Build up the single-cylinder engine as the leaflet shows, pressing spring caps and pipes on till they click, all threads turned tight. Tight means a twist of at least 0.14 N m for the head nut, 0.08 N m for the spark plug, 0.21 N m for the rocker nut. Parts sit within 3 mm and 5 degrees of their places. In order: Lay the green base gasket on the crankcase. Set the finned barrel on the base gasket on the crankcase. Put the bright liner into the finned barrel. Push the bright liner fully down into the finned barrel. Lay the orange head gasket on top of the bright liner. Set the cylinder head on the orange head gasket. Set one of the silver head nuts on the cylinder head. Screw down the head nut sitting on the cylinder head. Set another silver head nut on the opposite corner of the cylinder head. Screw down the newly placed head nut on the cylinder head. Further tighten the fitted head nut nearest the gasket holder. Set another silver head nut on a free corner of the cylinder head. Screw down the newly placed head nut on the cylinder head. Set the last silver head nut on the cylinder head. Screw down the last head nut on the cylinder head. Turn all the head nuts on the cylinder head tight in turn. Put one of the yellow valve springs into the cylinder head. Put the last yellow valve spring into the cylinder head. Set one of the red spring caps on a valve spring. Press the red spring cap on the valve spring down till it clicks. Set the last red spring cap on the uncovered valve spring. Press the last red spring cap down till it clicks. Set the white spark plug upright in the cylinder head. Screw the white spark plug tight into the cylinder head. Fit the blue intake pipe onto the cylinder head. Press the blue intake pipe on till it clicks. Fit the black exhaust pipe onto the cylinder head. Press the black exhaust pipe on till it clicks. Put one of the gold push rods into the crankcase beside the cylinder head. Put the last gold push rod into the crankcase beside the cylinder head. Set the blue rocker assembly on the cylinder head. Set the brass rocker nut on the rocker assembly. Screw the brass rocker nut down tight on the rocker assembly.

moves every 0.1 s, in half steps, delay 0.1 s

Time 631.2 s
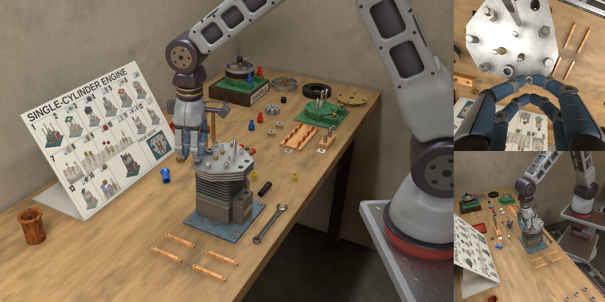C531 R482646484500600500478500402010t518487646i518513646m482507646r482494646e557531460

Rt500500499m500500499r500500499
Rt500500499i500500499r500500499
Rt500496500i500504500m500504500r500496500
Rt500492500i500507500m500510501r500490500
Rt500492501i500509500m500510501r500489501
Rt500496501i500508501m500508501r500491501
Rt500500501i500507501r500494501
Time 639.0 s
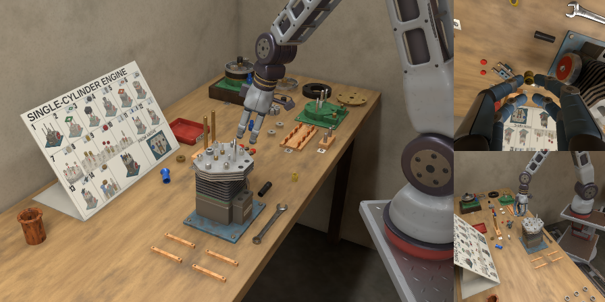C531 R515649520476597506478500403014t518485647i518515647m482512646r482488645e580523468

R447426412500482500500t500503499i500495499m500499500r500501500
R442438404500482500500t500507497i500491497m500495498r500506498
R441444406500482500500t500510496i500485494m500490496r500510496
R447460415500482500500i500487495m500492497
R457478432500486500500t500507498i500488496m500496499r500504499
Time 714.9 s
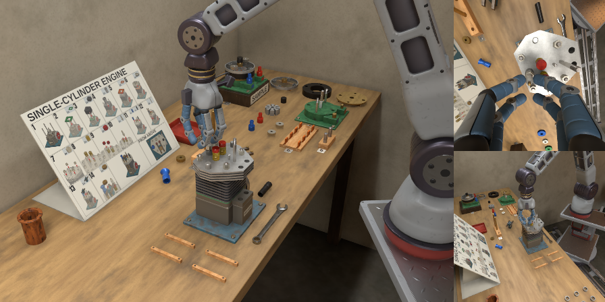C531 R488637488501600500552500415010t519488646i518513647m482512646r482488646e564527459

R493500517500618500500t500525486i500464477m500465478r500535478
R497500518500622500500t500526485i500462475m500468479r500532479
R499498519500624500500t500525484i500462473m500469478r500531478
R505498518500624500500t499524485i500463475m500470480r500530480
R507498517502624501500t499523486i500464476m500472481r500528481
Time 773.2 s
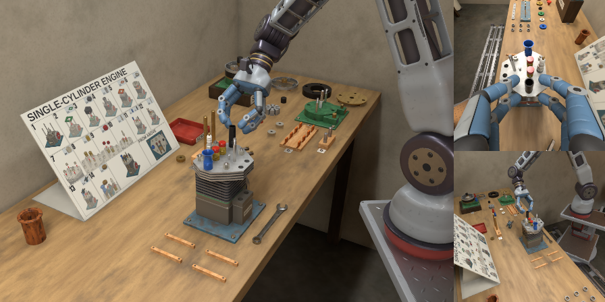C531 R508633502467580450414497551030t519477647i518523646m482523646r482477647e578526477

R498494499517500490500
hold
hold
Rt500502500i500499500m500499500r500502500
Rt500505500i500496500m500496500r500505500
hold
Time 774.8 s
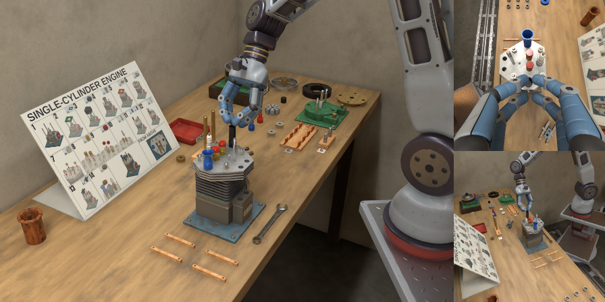C531 R508633502471585456414497551002t519494647i518511646m482511646r482492647e579525474

Ri500496500m500496500r500503500
Ri500495500m500496500
Ri500495500m500495500
Rt500504498i500495498m500495498r500506497
Ri500495497r500507497
R501506498r500506497
R499512497i500495497m500495497r500507497
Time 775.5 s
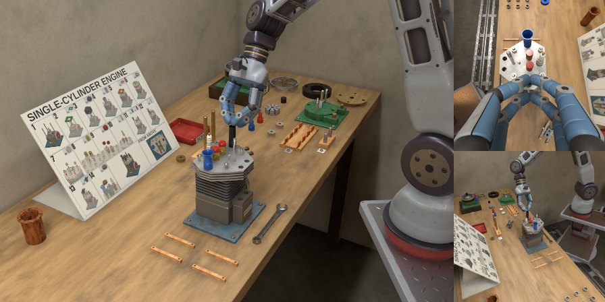C531 R508633502471585456414497551000t519496647i518508647m482508647r482495647e579525474

R498516496m500495498
R498518496t500505498i500493497m500493497r500508497
R498522496t500509496i500487495m500487494r500514493
R498526496t500511495i500483493m500483492r500517491
R501526496
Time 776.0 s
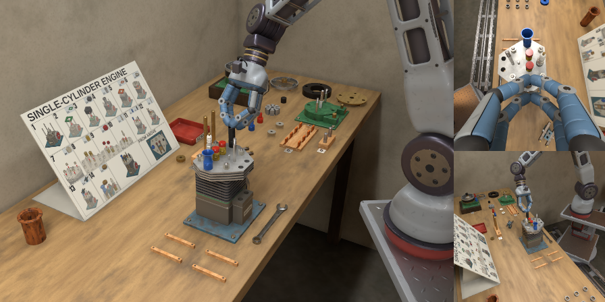C531 R507635501470584455414496551000t519498646i518508645m482507646r482496646e578525475

R501524496t499510495
Ri500484494
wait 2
R497528493
R496532492
hold
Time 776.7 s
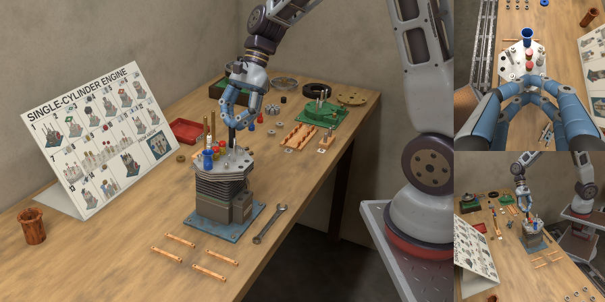C531 R507635502469584455414496551000t519497645i518507644m482507646r482496646e578525475

Ri500485495
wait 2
R499520494
R501506496
R501494498
R503486499
R502486501i500484493
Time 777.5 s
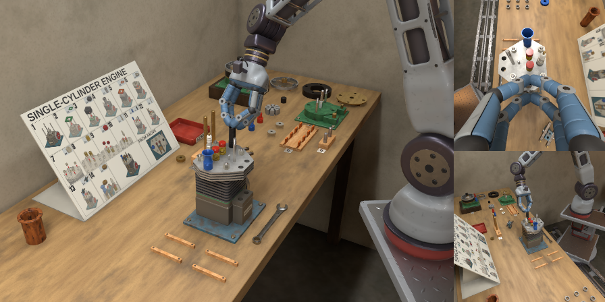C531 R508634501471585455414497551000t519496646i518507646m482507646r482496646e578525474

hold
R499498502500500500500
hold
hold
hold
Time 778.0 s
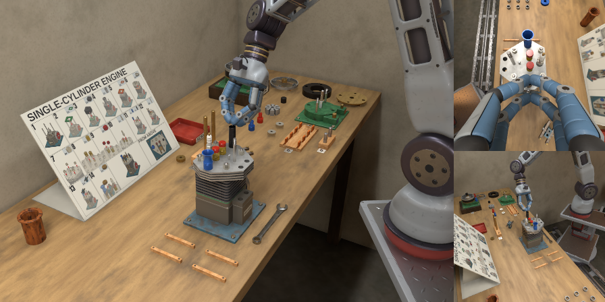C531 R508633502471585456414497551000t519496646i518507646m482507646r482496646e579525474

R500482500t500509496i500487494m500486494r500514493
R499466502t500498498i500498498m500498497r500501497
R496466517504502498500t500486500i500511501m500510500r500487500
R492484540509504494500t500482500i500515501m500515500r500482500
R487504571514508490500t500486501
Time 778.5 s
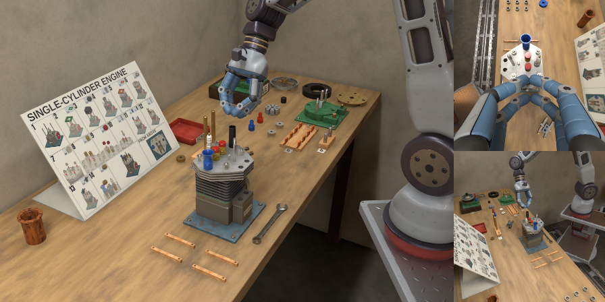C531 R507627506472587459414497552012t519485646i518514646m482513646r482488646e580524473

R481522598519512486500
R475532614523514482500i500503500
R475534617524514483500m500501500r500499500
R474534618525514481500
R476534619524514480500t500501500i500499500m500499500r500501500
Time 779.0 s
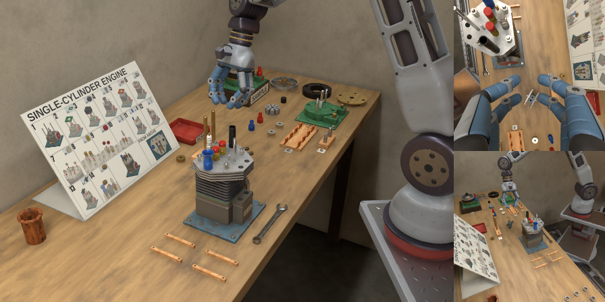C531 R502634535482596478421499561027t519478647i518521647m482522646r482478646e570532485

R472536617524514480500
R475536617524514480500
R477538608521514480500
R480542593517512483500
R486544559511508491500
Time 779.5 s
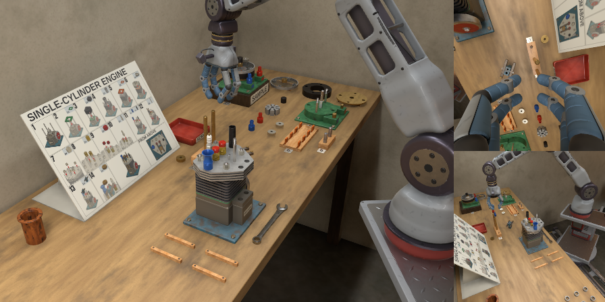C531 R496645566499600498429501570025t519479646i518521647m482521646r482479646e557548500

R492544526508504496500
R497526508
R499512502
hold
hold
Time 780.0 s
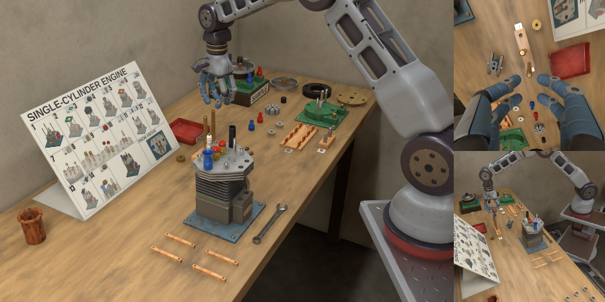C531 R496650567500600500430500571025t519479646i518521647m482521646r482479646e554552502

hold
R498518499499500502500
R499536502
R499544502
R500538500
R501524498
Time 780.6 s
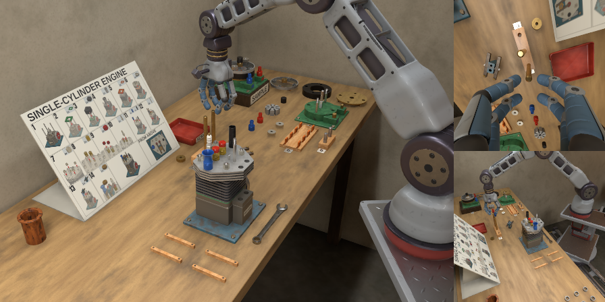C531 R495657568499600499430500571025t519479646i518521647m482521646r482479646e553555504

R500508500500498500500
R500500500
hold
Rt500501500i500498500m500499500r500501500
Rt500505500i500495500m500496500r500504500
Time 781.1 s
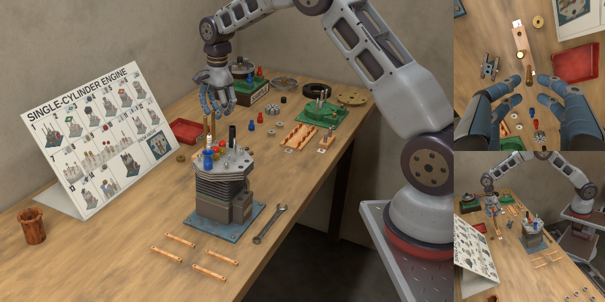C531 R496659567499600499429500570025t519480646i518520647m482521646r482479646e552555504

hold
Rt500505500i500495500m500496500r500504500
Rt500505500i500495500m500496500r500504500
Rt500505500i500495500m500496500r500504500
Rt500505500i500495500m500496500r500504500
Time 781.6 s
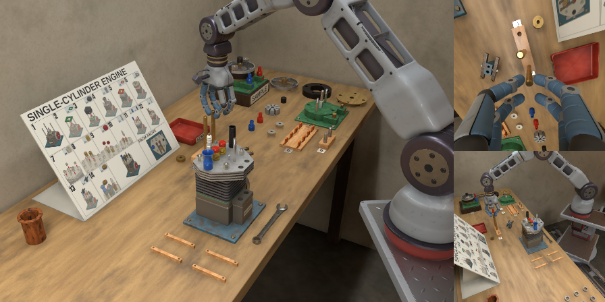C531 R496659567499600499429500570010t519488647i518513647m482515646r482485646e552555504

Rt500502500i500498500m500496500r500504500
Rt500499500i500500499m500496501r500504501
Ri500500499m500496500r500504500
Rm500495500r500505500
Rm500494500r500506500
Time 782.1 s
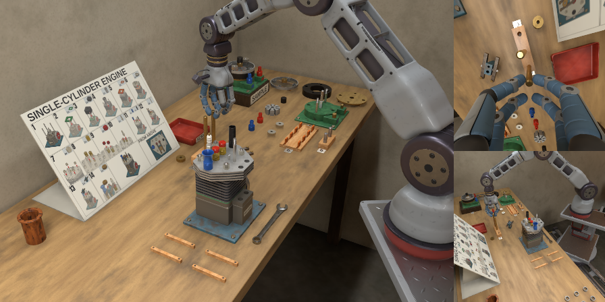C531 R496659567499600499429500570011t519487647i518513646m482509647r482491647e552555504

Rr500505500
Rt500502499i500499499m500499499r500501499
Rt500509497i500489496m500490495r500510495
Rt500515494i500480492m500481490r500519490
Rt500515493i500478490m500480489r500520489
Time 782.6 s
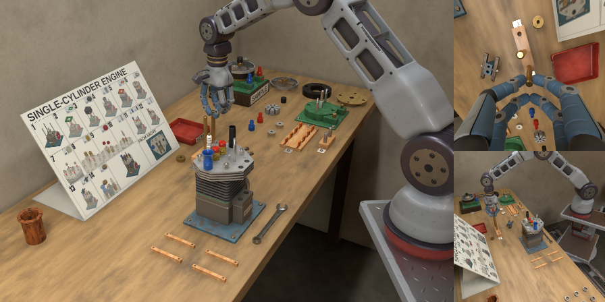C531 R496659567500600499429500570006t519490646i518511646m482506646r482495646e552555504

hold
Rt500514493m500481489r500520489
Rt500515493i500479490m500480489
hold
R500496500i500478489m500479489r500521488
R500480500i500477489m500479488
R500458500t500516492i500477488r500522487
R500422500
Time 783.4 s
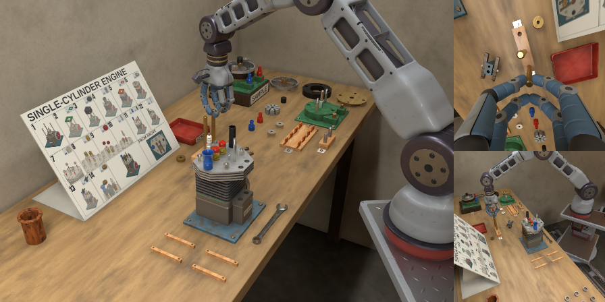C531 R495656567499600499429500570005t519490646i518511646m482505645r482495646e553553503

R500394500
R500376500
R502376497
R507380476
R512390450
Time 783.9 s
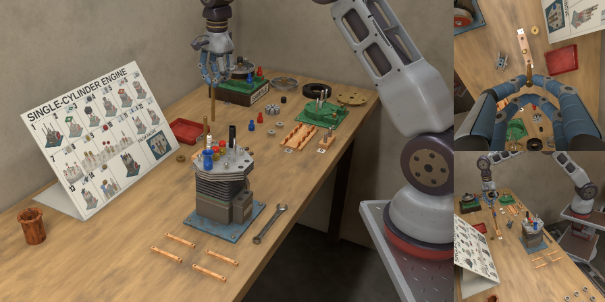C531 R496628567499600500429500571005t519490646i518511646m482505645r482495645e559545497

R519408423
R526426406
R529444391
R531458385
R531466381499500497500
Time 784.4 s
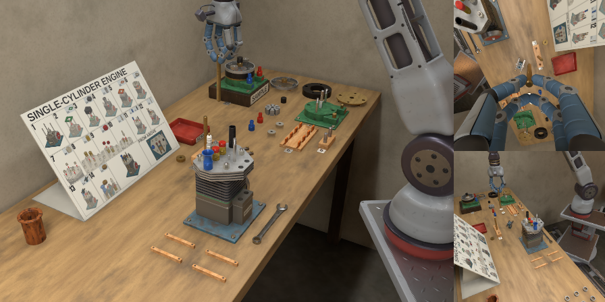C531 R502607544499600500429500570005t519490646i518511646m482505645r482495645e571528477

R533470379
R533472379
R531472381
R531470381
R531474381
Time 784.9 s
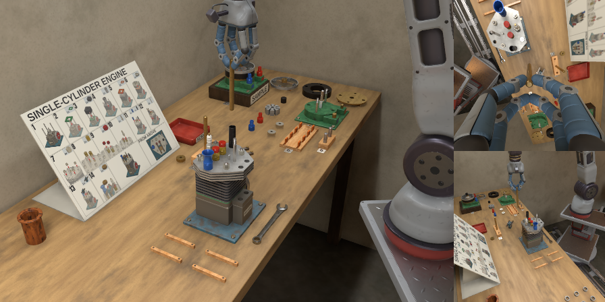C531 R510600513500600501429500571005t519490646i518511646m482505645r482495645e587519457

R532492383498502499500
R529518391
R521556417
R513584446
R505582475
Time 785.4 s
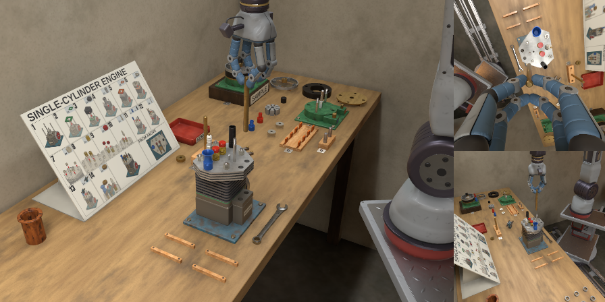C531 R517608486501600501430500571005t519490646i518511646m482505645r482495645e598516448

R502556489500500500500
R500528500
R500510500
hold
hold
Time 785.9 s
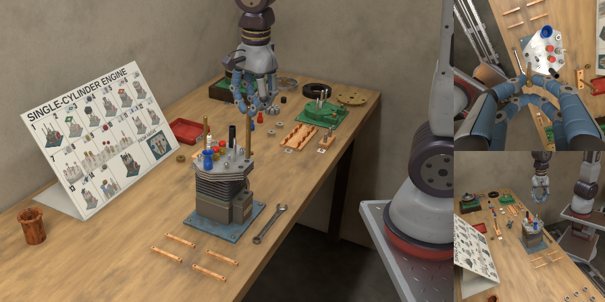C531 R517615484501600501430500571005t519490646i518511646m482505645r482495645e597517448

hold
R499506502
R497516501499500502500
R497522501
R500518500
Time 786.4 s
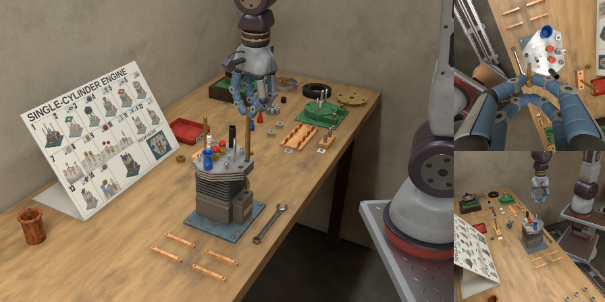C531 R517618484501600500430500571005t519490646i518511646m482505645r482495645e595517449

R500510500
R500504500
hold
hold
hold
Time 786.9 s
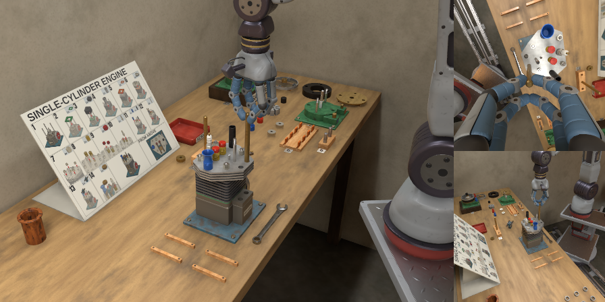C531 R517620484500600500430500571005t519490646i518511646m482505645r482495645e595517449

hold
hold
hold
hold
hold
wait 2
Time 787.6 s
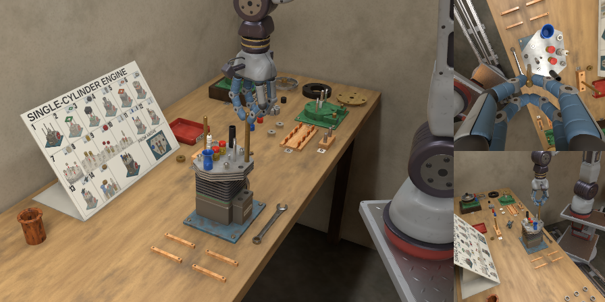C531 R517620484500600500430500571005t519490646i518511646m482505645r482495645e595517449

hold
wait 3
R500516500
R500534500
R500550500
R500556500
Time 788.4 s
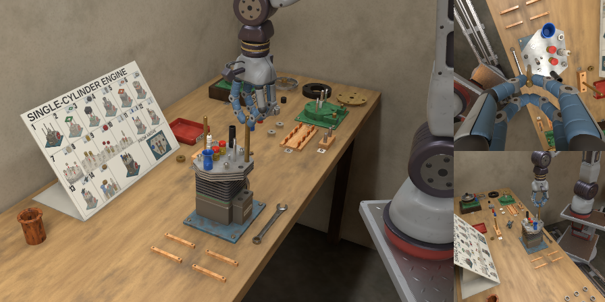C531 R517624484501600500430500571005t519490646i518511646m482505645r482495645e592517450

R500560500
R500560500
R500554500
R500546500
R500534500
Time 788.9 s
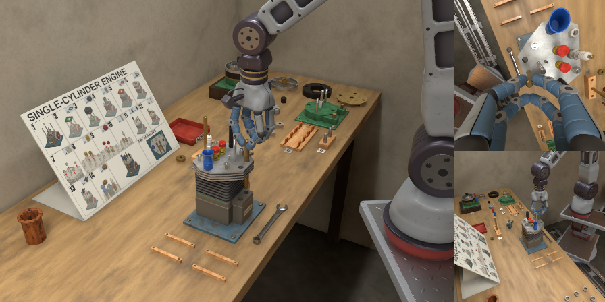C531 R517640484501600500430500571005t519490646i518511646m482505645r482495645e585519454

R500524500
R500512500
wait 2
Rt500512494i500482491m500483491r500517491
Rt500504499i500494498m500494498r500506498
Rt500499500i500501500m500501500r500499500
hold
